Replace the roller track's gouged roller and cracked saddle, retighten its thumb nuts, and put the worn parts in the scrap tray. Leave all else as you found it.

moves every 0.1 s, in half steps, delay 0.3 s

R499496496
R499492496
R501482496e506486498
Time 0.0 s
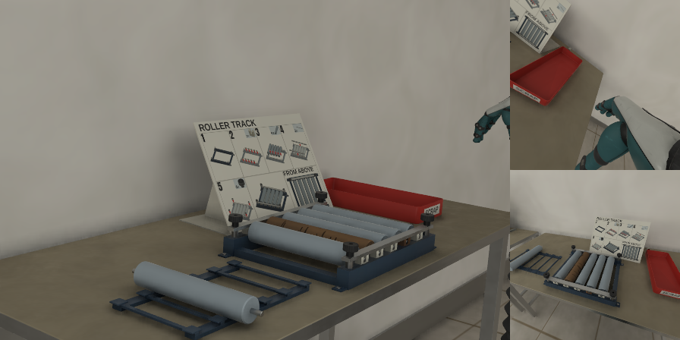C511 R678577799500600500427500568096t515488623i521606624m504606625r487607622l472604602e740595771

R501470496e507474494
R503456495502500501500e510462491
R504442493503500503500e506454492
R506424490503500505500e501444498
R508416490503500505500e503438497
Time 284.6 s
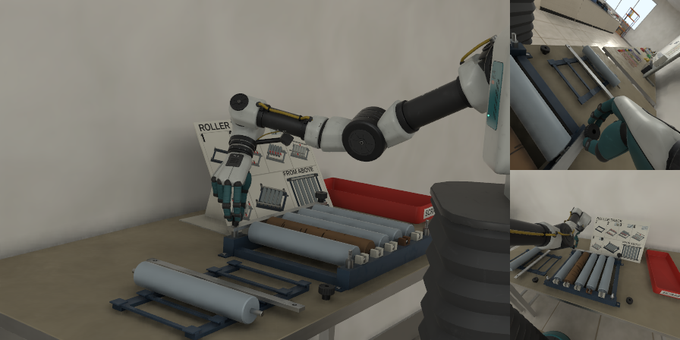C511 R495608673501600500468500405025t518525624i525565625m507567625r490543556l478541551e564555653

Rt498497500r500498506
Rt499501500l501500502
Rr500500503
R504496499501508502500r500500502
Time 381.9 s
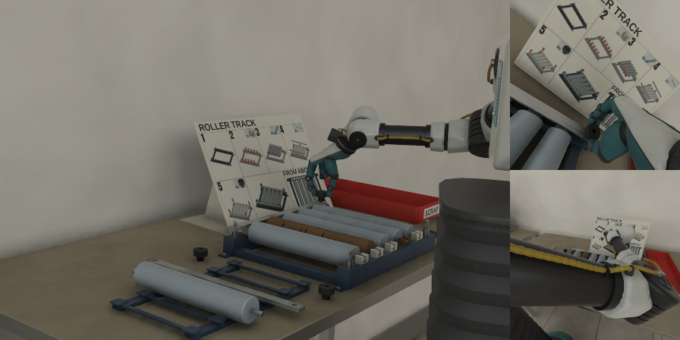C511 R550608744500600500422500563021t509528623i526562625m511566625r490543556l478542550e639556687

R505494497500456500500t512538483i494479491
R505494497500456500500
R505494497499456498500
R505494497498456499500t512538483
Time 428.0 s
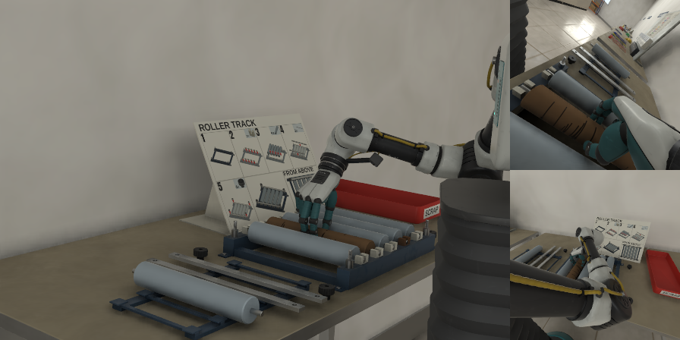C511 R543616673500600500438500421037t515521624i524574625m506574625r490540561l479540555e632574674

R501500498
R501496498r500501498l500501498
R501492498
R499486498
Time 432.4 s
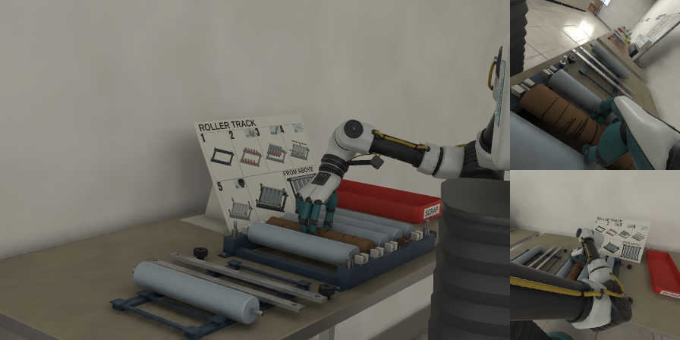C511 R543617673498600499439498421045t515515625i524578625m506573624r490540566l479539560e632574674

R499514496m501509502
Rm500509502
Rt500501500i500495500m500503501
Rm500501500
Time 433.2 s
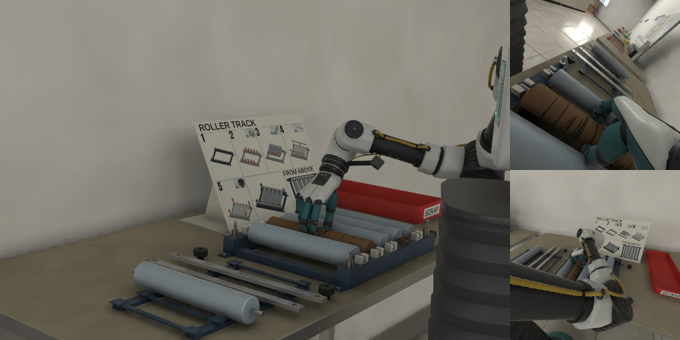C511 R543617673497600499438497421044t515516625i524575626m506574625r490540566l479539560e632574674

Ri498481495r500500497l501501497
Rr500500497l501500497
R499512498
R499510498r500500497l500500498
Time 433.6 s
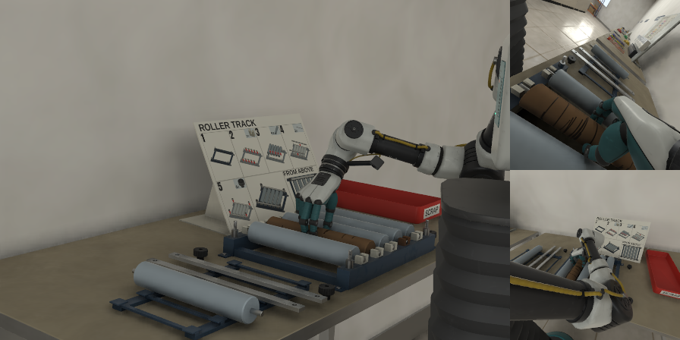C511 R543617673497600498439497421040t515517624i523574625m506573624r490540564l479539557e632574674

R499506498
R499502498r500501497l500500498
R499500498
R499496496r500501498l500501498
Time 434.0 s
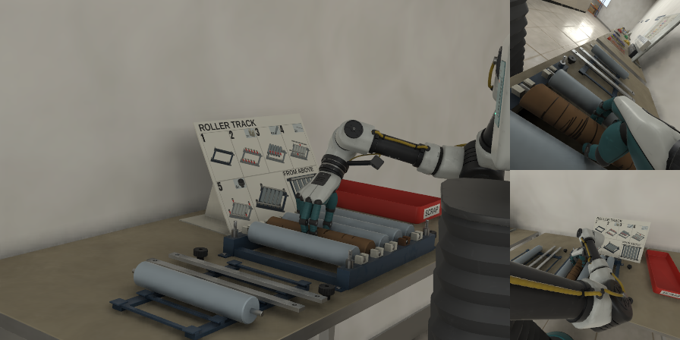C511 R543617673498600499439497421040t515518624i523574625m506573624r490540560l479539554e632574674

R499492496
R499488496
R499488496r500501499l500501499
R499488496
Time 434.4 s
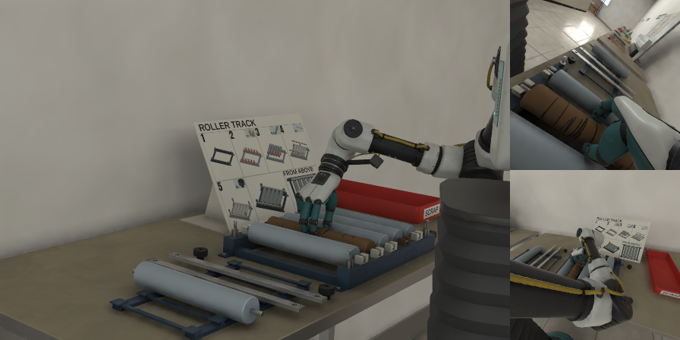C511 R543616673499600499439499421040t515518624i523574625m506573625r490541557l479540552e632573674

hold
Rt504541485r499501499l500501500
hold
hold
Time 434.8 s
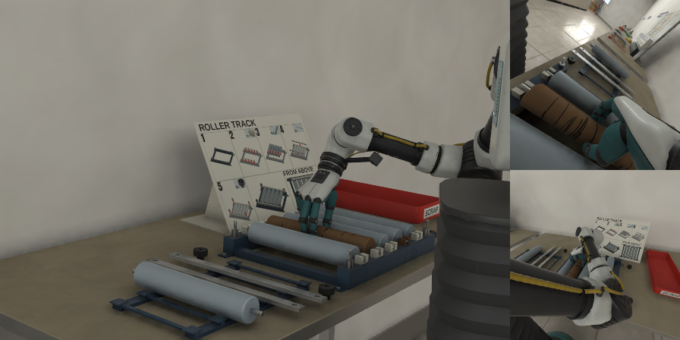C511 R542615673500600500439500421040t515518624i523574625m506574625r490542556l478541551e632573674

R501488498
R501480498
R502470499
R500462500
R499458498
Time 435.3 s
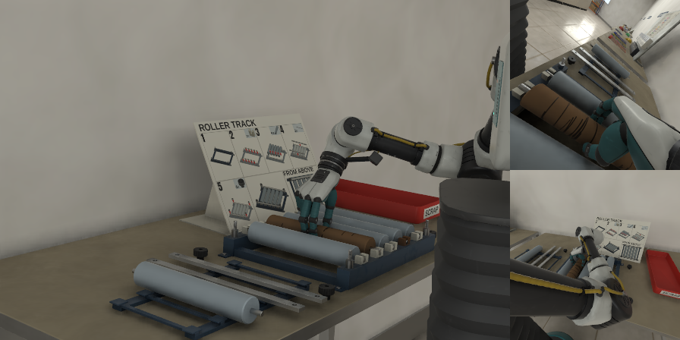C511 R543615673500600500439500421040t515518624i523574625m506574625r489543556l478542551e632573674

R499458496
R501458498
R501458498
R499460498
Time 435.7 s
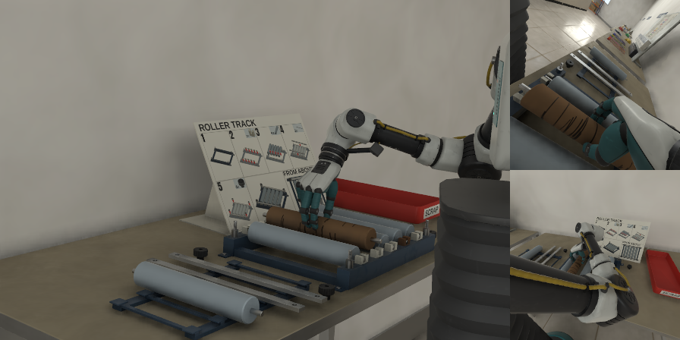C511 R543609673500600500438500421040t515518624i523574625m506574625r489543556l478542551e632570677

R499462496
R499466498
R501472498
hold
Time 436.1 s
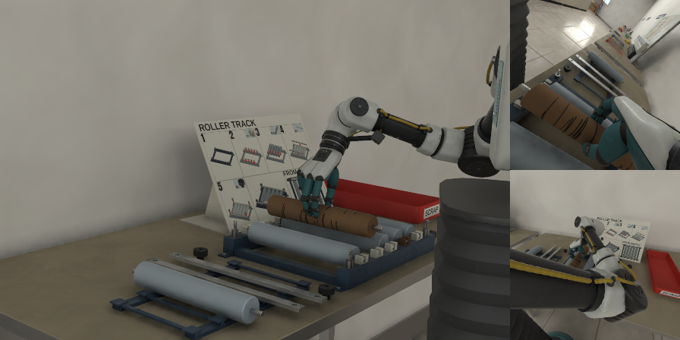C511 R543602673500600500439500421040t515518624i523574625m506574625r489543556l478542551e633566681

hold
hold
hold
hold
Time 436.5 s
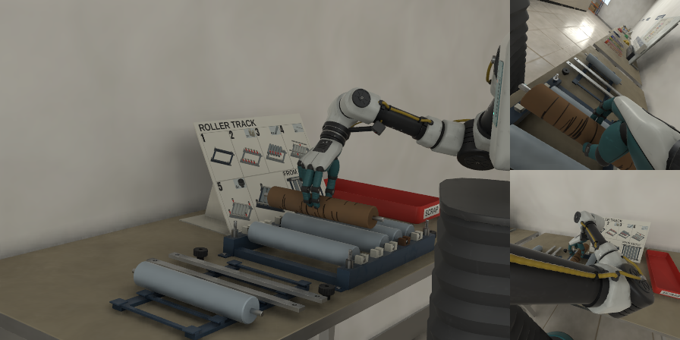C511 R543598673500600500438500421040t515518624i523574625m506574625r489543556l478542551e633563683

hold
R499496498
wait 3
B500499500
B499498500
B497495501
B496492501
B495489502
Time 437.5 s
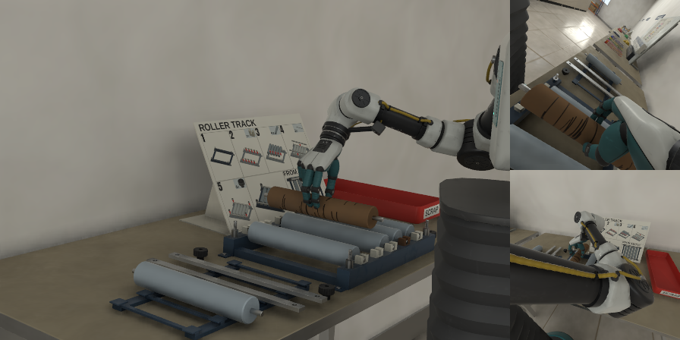C511 R543598673500600500438500421040t515518624i523574625m506574625r489543556l478542551e633563683

B494487502
B493485503
B491482503
B490479503
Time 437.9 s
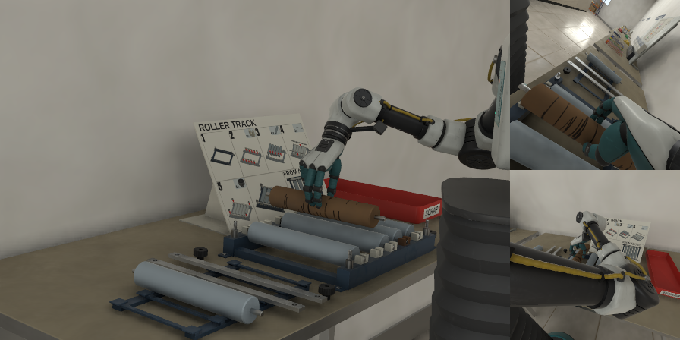C511 R544598675500600500439500421040t515518624i523574625m506574625r489543556l478542551e635563686

B489477503
B488475504
B487473505
B486471505
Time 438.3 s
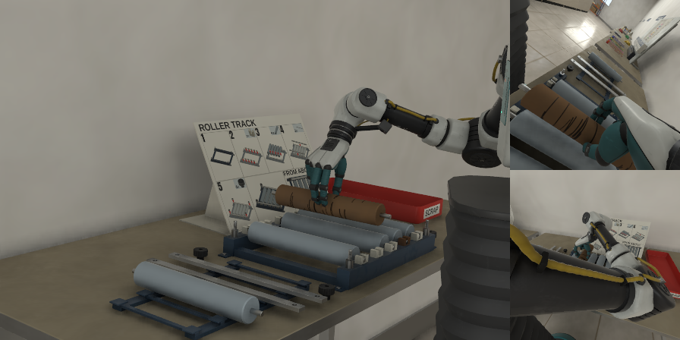C511 R548598681500600500439500420040t515518624i523574625m506574625r489543556l478542551e639563693

B485468505
B484467505
B483465506
B482463506
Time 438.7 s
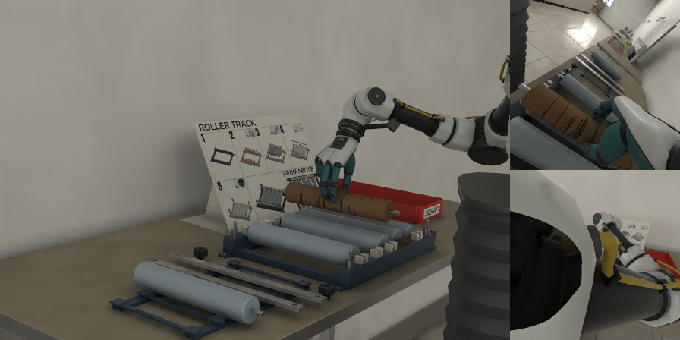C511 R555598690500600500440500420040t515518624i523574625m506574625r489543556l478542551e645563702

B482462506
B481461506
B481460506
B481458507
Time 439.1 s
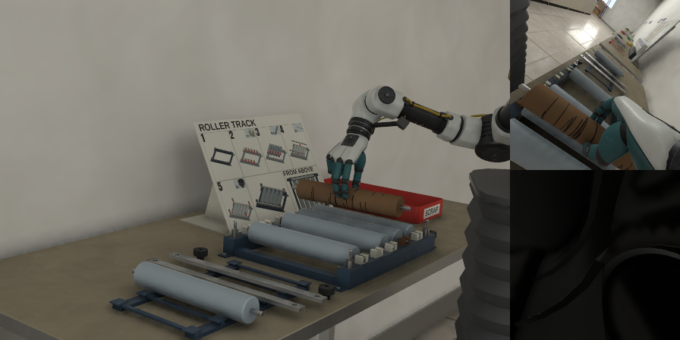C511 R563598701500600500442500419040t515518624i523574625m506574625r489543556l478542551e652563715

B480457507
R499496498 B479457507
B479457507
B480457507
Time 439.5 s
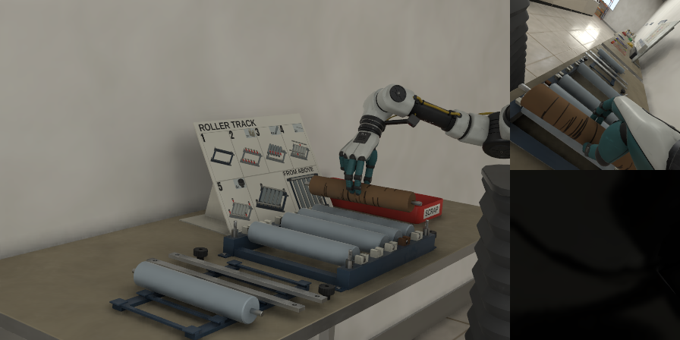C511 R572598715500600500443500418040t515518624i523574625m506574625r489543556l478542551e661563730

B479456507
B479457507
B479457507
B480457507
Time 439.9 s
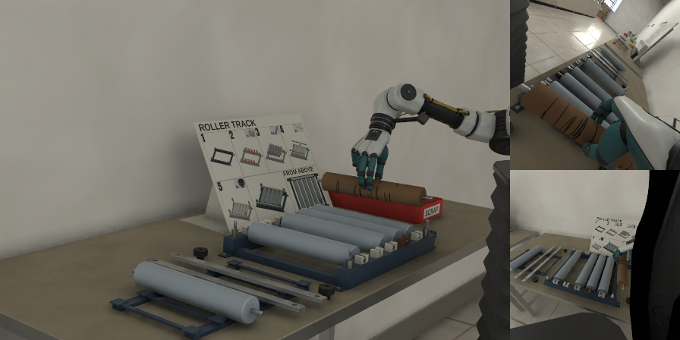C511 R581598729500600500445500417040t515518624i523574625m506574625r489543556l478542551e670563747

B480458507
B481459506
B481460506
Rt503527487i499484495m500484495 B481461506
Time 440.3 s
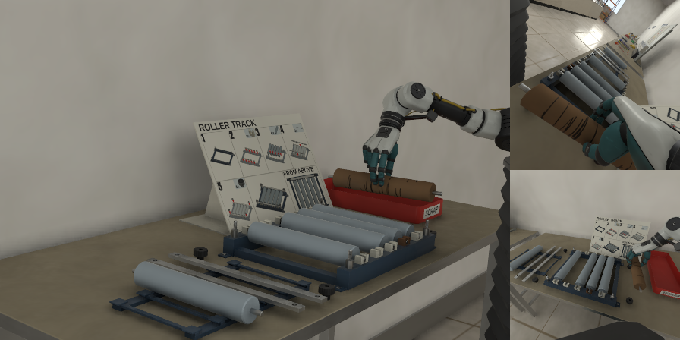C511 R590598744500600500447500415040t515518624i523574625m506574625r489543556l478542551e679563763

R499500498t501511496i499488497m500491499 B482462506
Rt497481511i502505504m501507507r501498510l501497509 B483464506
Rt497483510i502504503m500505506 B483465506
Rt497487508i501500502m500503505 B484467506
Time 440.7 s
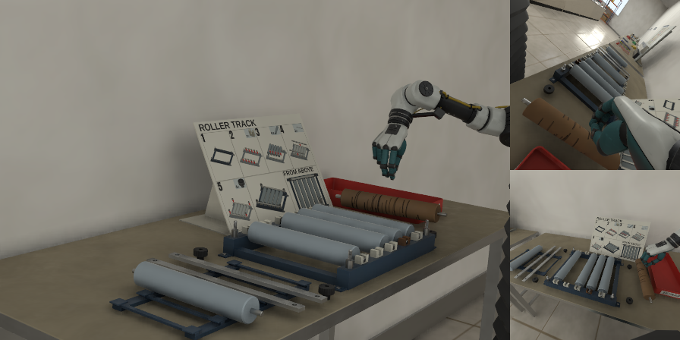C511 R599598758500600500448500414000t518553614i522559622m506555618r489543556l478542551e687563779

Rt499500502i500496500m500498501 B485468505
Rt500505500i500495500m500495500 B486470505
Rt500505500i500495500m500495500 B487472504
Ri500495500m500495500 B488474504
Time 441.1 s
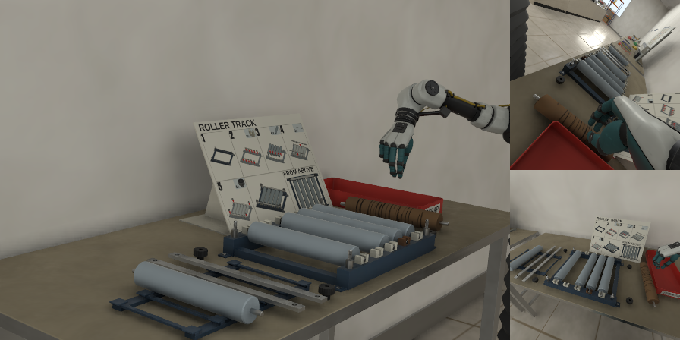C511 R606598771500600500450500414007t515537624i524562625m506558625r490541565l479539559e693563793

Ri500494500 B489476504
Rt501505498i500497499m500497499 B490479504
Rt502521491i498490496m499490495r500500498l500500498 B491482503
Rt505535481i496484492m498483490r500500497 B492485502
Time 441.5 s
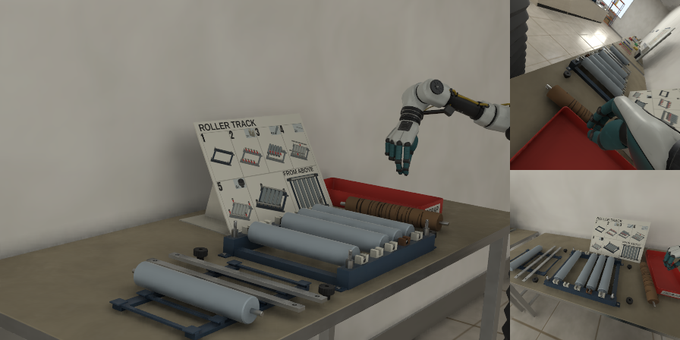C511 R611598781500600500451500413000t515542625i524555626m506553626r490541566l479539560e698563804

Rt506538477i495482491m498481488l501500497 B493487502
Rr500500497l501501497 B495489502
Ri493485492r500500497 B496492501
Ri494484491l500500498 B498495501
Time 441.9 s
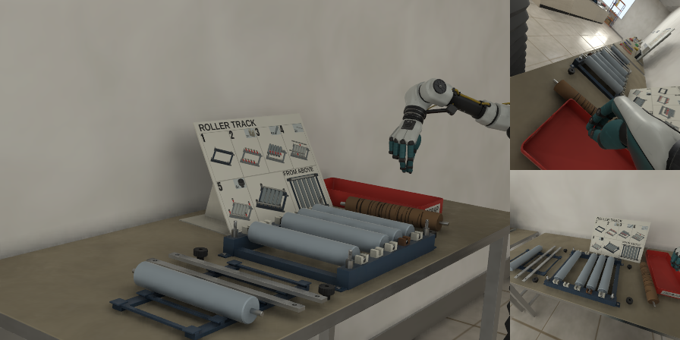C511 R615598788500600500452500412000t515547623i525551625m506550625r490541564l479539558e702563812

Rr499500497l500500498 B499497500
Rt505530480i494485492l500500498
Ri495484492r500501497l500501498
Rl500501498
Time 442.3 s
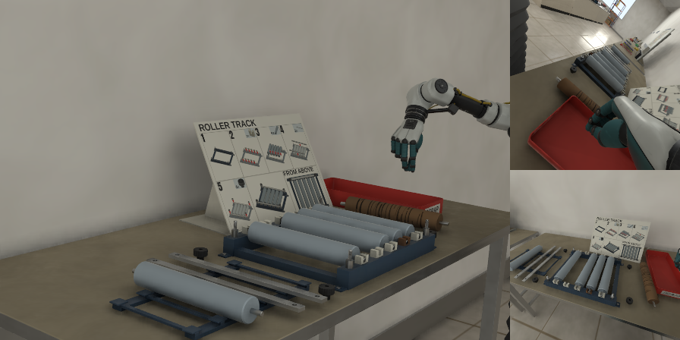C511 R616598791500600500452500412000t516552621i525550624m506549624r491541561l479540555e703563815

Rt505530480r500501498l500501498
Ri495483491r500501498
Rl500501499
Rr499501499
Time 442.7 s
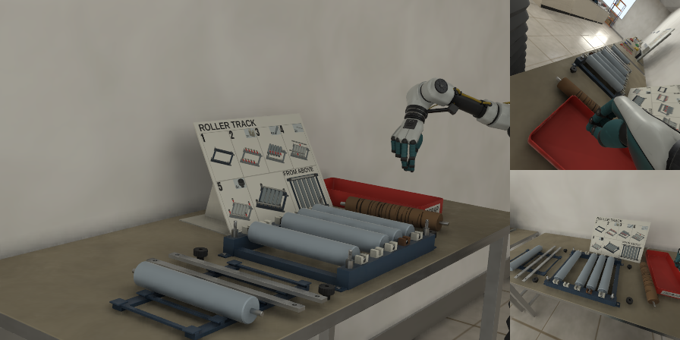C511 R616598791500600500452500412000t515552621i524551625m506549624r490541557l479541552e703563816

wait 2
R494498485502502499500t504528482i495486492m499485490r500501500
R486500471503502497500t502510494i497498498m500498497r500499502l501499502
R474504451507504496500t500479502i500517501m501519501r500498506l501499503
R467506438509504495500t500463504i502526502m501529502r500498509l500499505
R462508429511506495500t499462504i501524501l500499504
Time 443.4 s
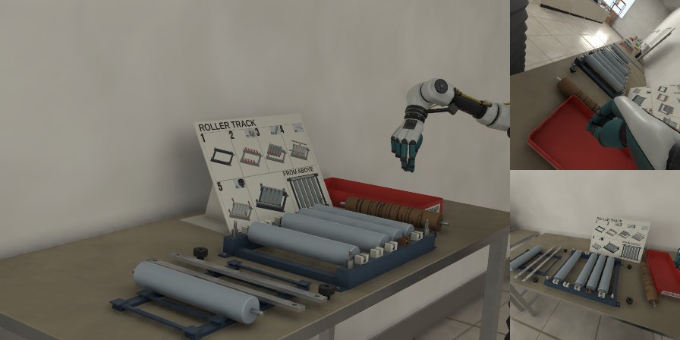C511 R616598790500600500451501413000t515552621i524550624m505549624r490543556l478542551e703564815

R462506429511506493500i500515500m500516501
R465506431511506493500t500491500r500500502l500500502
R465506433511504493500l500500502
R465508431513504494500
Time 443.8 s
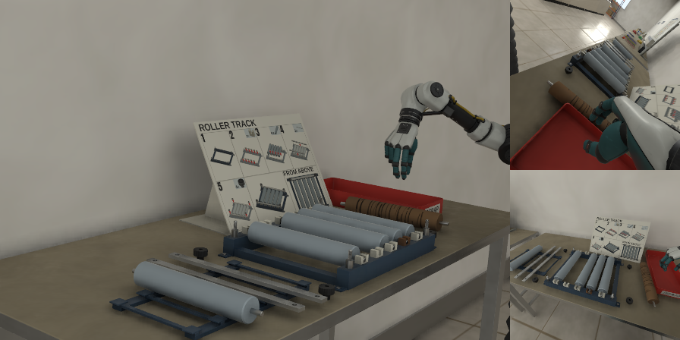C511 R610600779504600506449507414042t515519625i525576626m506577626r490540565l478540556e692578798

R463508431513506494500
R468512436512506493500l500499501
R473518447514504492500
R482528463520502489500l501499501
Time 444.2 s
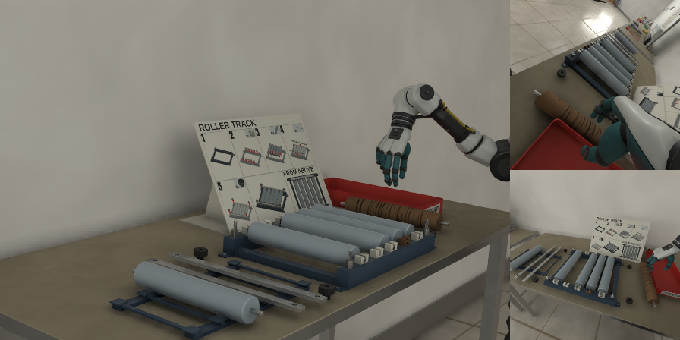C511 R603602767508599512446515417051t515514625i524580625m506580626r490540566l478540558e679586773

R488538478527500485500
R494546487530500482500
R497548490530500482500
R500540494525500485500
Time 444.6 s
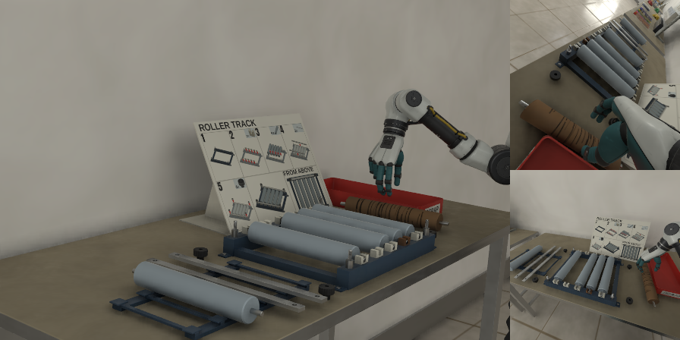C511 R598607758516596522446527421051t515514625i524580625m506580626r490540566l479539560e671586753

R501528496518500489500
R501514498511500493500
hold
hold
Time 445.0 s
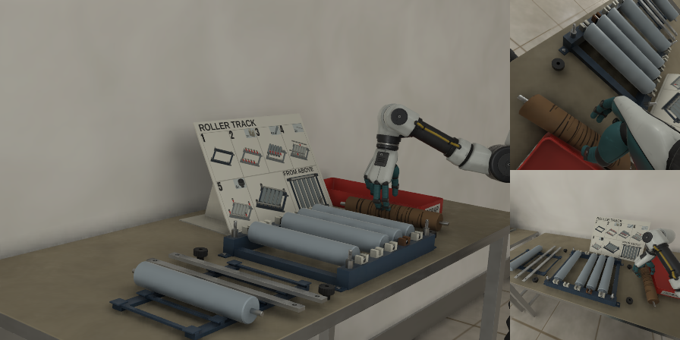C511 R598615757527588538450547427051t515514625i524580625m506580626r490540566l479539560e667583742

R501498498
hold
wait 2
R504500501502500499500
R505506503
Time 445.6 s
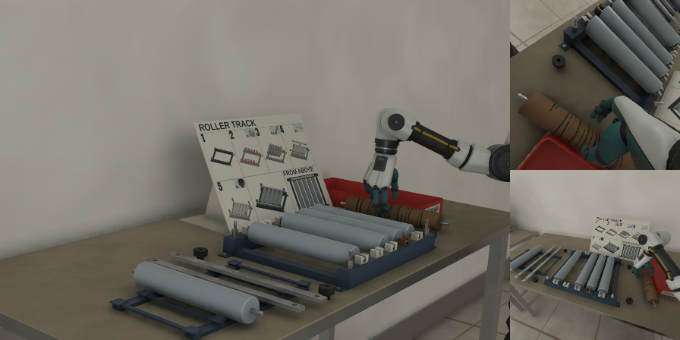C511 R598617757529587541451550429051t515514625i524580625m506580626r490540566l479539560e666582740

R508514506505500497500
R510518508507500496500
R510520508507500496500
R508520508507500496500
R506516507507500496500
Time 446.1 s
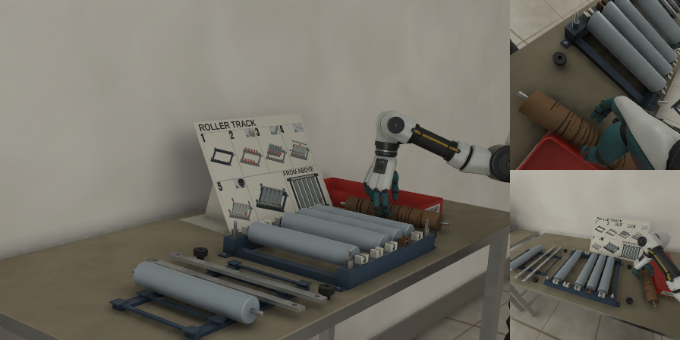C511 R598619758530585543452552430051t515514625i524580625m506580626r490540566l479539560e667583740

R506510507
hold
R504500501
hold
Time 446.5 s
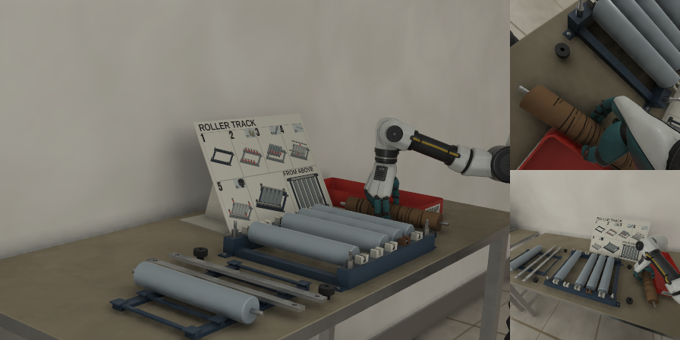C511 R600623760532582547453557432051t515514625i524580625m506580626r490540566l479539560e667583740

Rt500499500
hold
hold
hold
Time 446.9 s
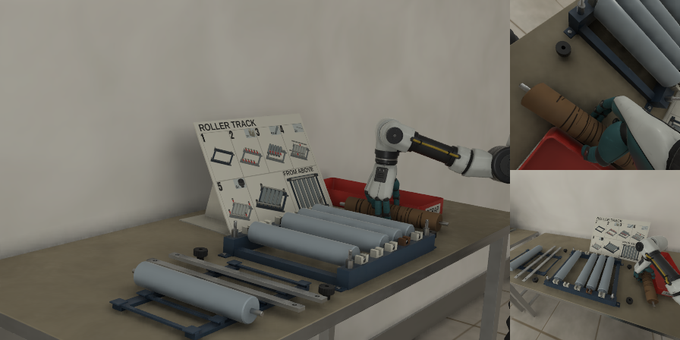C511 R600623761532582547453557432051t515514625i524580625m506580626r490540566l479539560e668583740

Rt499498499
hold
hold
Rt500504500i499495500m500494500
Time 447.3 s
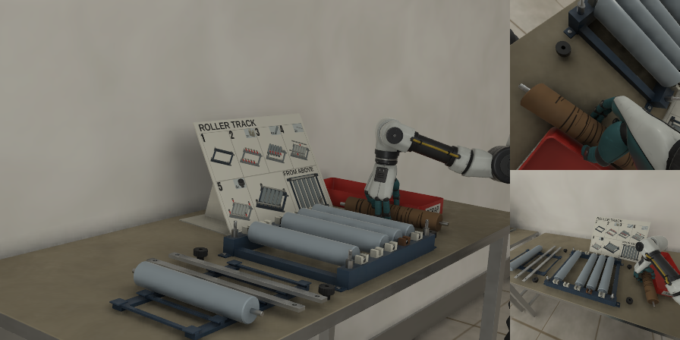C511 R600623761532582547453557432051t515514625i524580625m506580626r490540566l479539560e668583740

Rt500505501
Ri500495500m500494500
Rt500501500i500499500m500499499
R502496499t501515498i500494499m500493498r500500498l500500499
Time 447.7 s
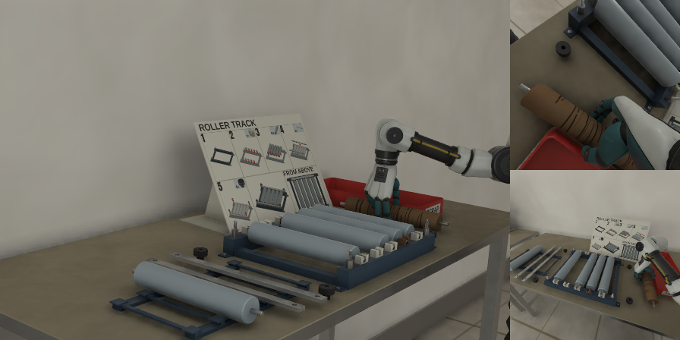C511 R600623761532582547453557432048t515515624i524578625m506578626r490540566l479539560e668583740

Rt502529493i499488498m500487496r500500497l500500497
Rt503536489i498483496m499483494
R501496498r500500497l501500497
Rt503535489i498481496m499480494r500500497
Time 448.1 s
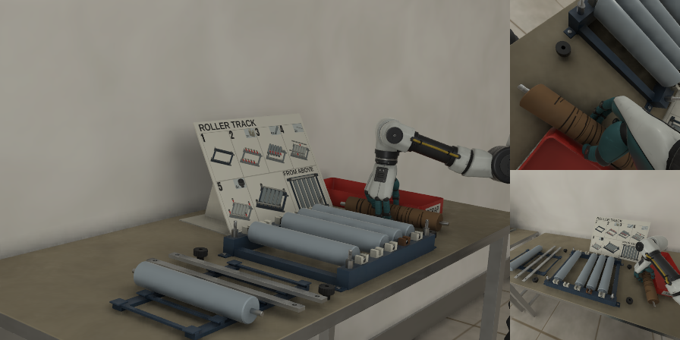C511 R600623761532582547453557432043t515517624i524576625m506576625r490540565l479539559e668583740

Rl501501498
Rr500500497l500500498
hold
R501494498r500501497l500500498
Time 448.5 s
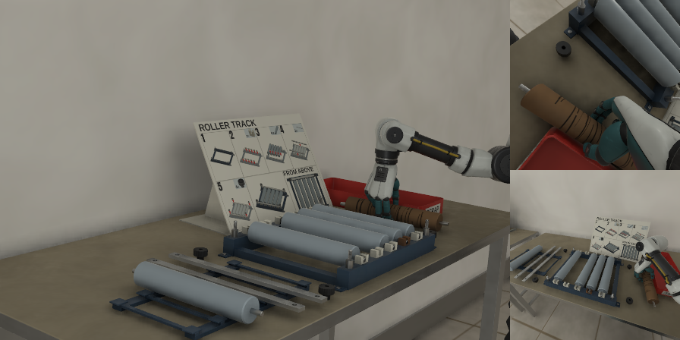C511 R600623761532582547453557432041t515519624i523575625m506575625r490540562l479539556e668583740

R501490498
R501486498499500502500
R501480498495500503500r500501498l500501499
R501476496495500503500
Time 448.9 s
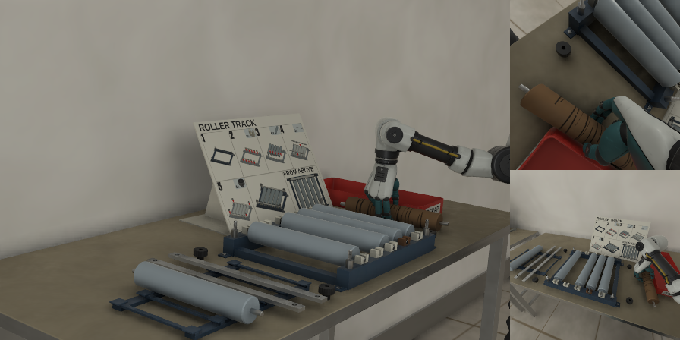C511 R600623761532582547453557432041t515519624i524575625m506575626r490541559l479539553e668583740

R501474496495500503500
R499476496495500503500r500501499l500501499
R501480496
R501486498
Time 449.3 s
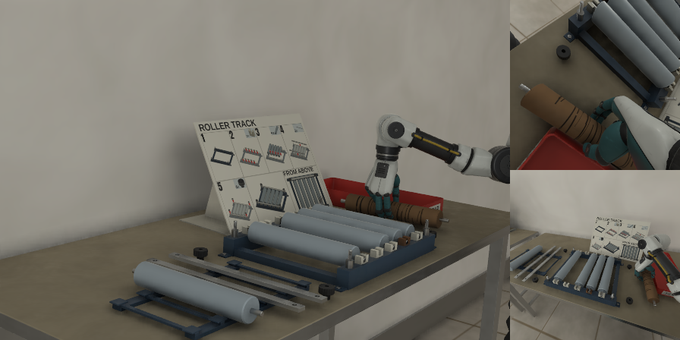C511 R600620760531584545452554431041t515519624i524575626m506575626r490542557l478540552e668584741

R501492498498500501500
hold
hold
R503494497
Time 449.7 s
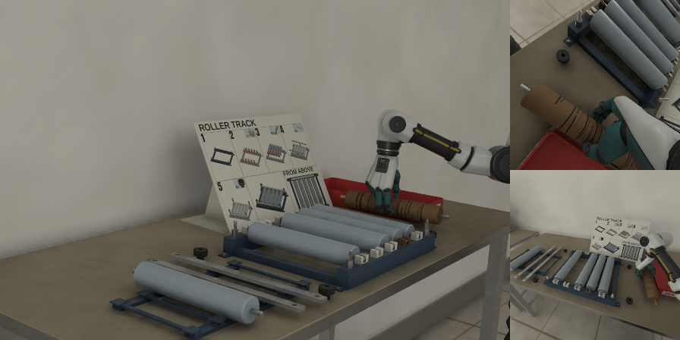C511 R600618760530585543452552429041t515519624i524575626m506575626r490542556l478541551e668584741

R503488497499500502500
R504478499495500505500
R504466501490500509500
R504458501486502510500
R505454503484502510500
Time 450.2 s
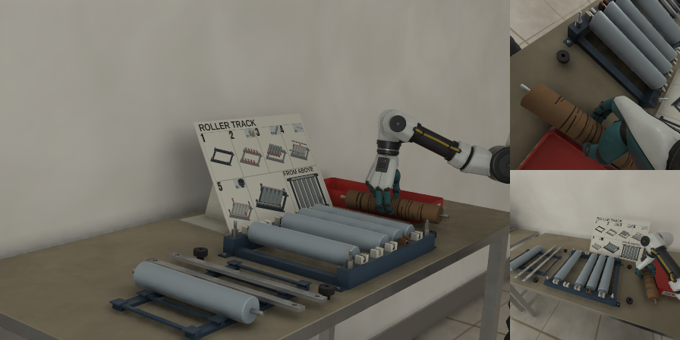C511 R600617760529586542452551429041t515519624i524575626m506575626r490542556l478541551e668584742

R505454503484500510500
R507460511484500510500
R509466518484500510500
R515476531488502507500
